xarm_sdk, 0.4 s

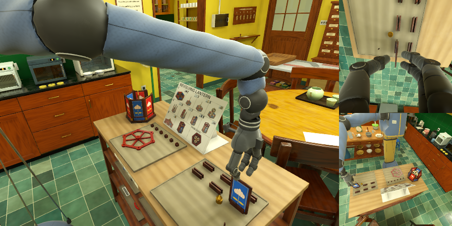R 790 -815 186, -2 -1 -100, 100 0 -2, 27, tips 0 -25 177, 15 24 178, -15 24 178. Base. Camera 307 -1088 679, 52 72 -45, 80 -60 -5
arm.set_servo_cartesian([790.1, -815.2, 185.7, -179.0, 0.4, 89.9])
arm.set_gripper_position(150)
arm.move_thumb(0.0, -25.4, 176.6)
arm.move_index(15.2, 23.7, 178.0)
arm.move_middle(-15.2, 24.2, 178.1)
base.move(0.0, 0.0, 0.0)

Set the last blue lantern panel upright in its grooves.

arm.set_servo_cartesian([790.2, -819.1, 186.8, -179.4, 0.6, 89.1])
arm.move_thumb(0.0, -25.5, 176.5)
arm.move_index(15.2, 23.8, 177.9)
arm.move_middle(-15.2, 23.5, 177.9)
